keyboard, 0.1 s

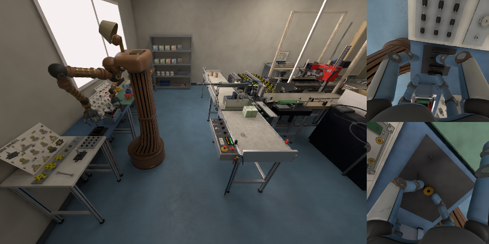R -1057 1071 1941, 1 99 10, 100 0 -9, 37, tips 0 -28 179, 146 0 157, 0 28 179, -145 0 158. L -1002 905 1253, 0 100 0, -60 0 -80, 66, tips 0 42 179, 43 0 179, 0 -43 179, -43 0 179. Base. Camera 1101, 0 58 82, 100 0 0

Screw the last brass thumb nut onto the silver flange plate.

L> x1
